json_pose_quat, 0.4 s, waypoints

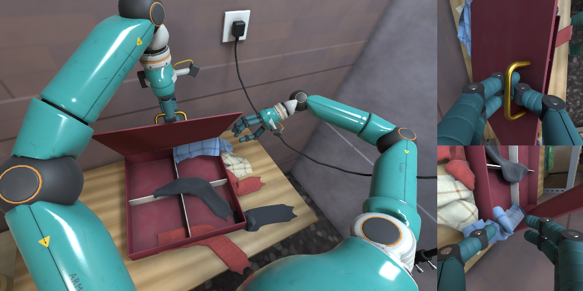R 568 -184 898, 14 82 -55, 10 54 84, 37, tips 0 -28 145, 12 26 147, -12 27 147. L 539 63 1084, -6 -11 -99, -98 18 4, 0, tips 0 0 142, 12 4 143, -12 5 143. Base. Camera 149 163 1447, 56 -35 -75, -44 -89 8
{"right": {"position": [0.568, -0.184, 0.898], "rotation": [0.041, 0.077, 0.877, 0.473], "gripper": 0.037, "thumb": [0.000, -0.028, 0.145], "index": [0.012, 0.026, 0.147], "middle": [-0.012, 0.027, 0.147]}, "left": {"position": [0.539, 0.063, 1.084], "rotation": [0.059, 0.638, -0.767, 0.023], "gripper": 0.000, "thumb": [0.000, 0.000, 0.142], "index": [0.012, 0.004, 0.143], "middle": [-0.012, 0.005, 0.143]}, "base": [0.000, 0.000, 0.000]}

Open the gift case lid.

{"right": {"position": [0.546, -0.199, 0.906], "rotation": [0.061, 0.111, 0.861, 0.493], "gripper": 0.036, "thumb": [0.000, -0.027, 0.146], "index": [0.012, 0.027, 0.147]}, "left": {"position": [0.538, 0.063, 1.084], "thumb": [0.000, -0.022, 0.125], "index": [0.012, 0.023, 0.132], "middle": [-0.012, 0.023, 0.131]}}
